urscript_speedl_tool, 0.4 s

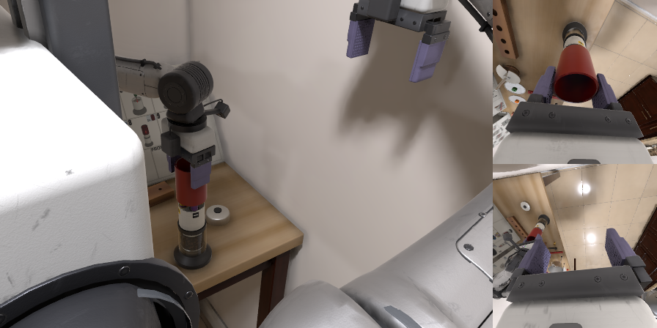R 202 184 555, 0 100 0, 61 0 -79, 94. L -87 461 667, 0 100 0, 69 0 -73, 60. Base. Camera 692, 3 55 84, 100 -5 0

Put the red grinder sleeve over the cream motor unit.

speedl(in_tool([0.000, 0.000, 0.000, 0.00, 0.00, 0.00]), a=5) # right
rq_move(0) # right
speedl(in_tool([0.001, -0.003, 0.100, 0.00, 0.00, 0.00]), a=5) # left
rq_move(118) # left
set_base([0.000, 0.000, 0.000])
